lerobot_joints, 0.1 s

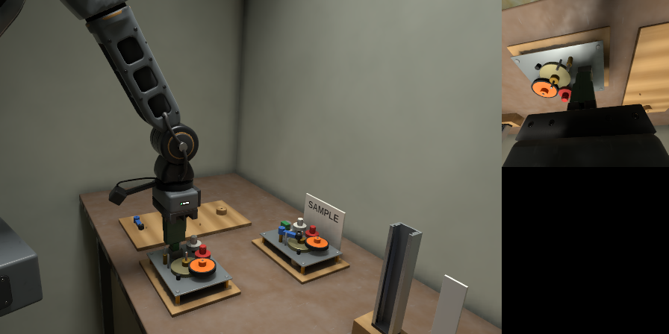R joints 17 30 123 0 27 -3, 415 -111 74, 0 0 -100, 25 97 0, 0. Torso joints 527. Base. Camera 22 -636 422, 72 62 -30, 67 -74 6
{"j1.pos": 17.4, "j2.pos": 29.6, "j3.pos": 123.2, "j4.pos": 0.1, "j5.pos": 27.0, "j6.pos": -2.8, "grip.pos": 0, "t1.pos": 526.7, "forward.pos": 0.0, "left.pos": 0.0, "turn_left.pos": 0.0}

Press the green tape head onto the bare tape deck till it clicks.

{"j1.pos": 17.4, "j2.pos": 29.3, "j3.pos": 123.4, "j4.pos": 0.1, "j5.pos": 27.1, "j6.pos": -2.8, "grip.pos": 29, "t1.pos": 527.2, "forward.pos": 0.0, "left.pos": 0.0, "turn_left.pos": 0.0}
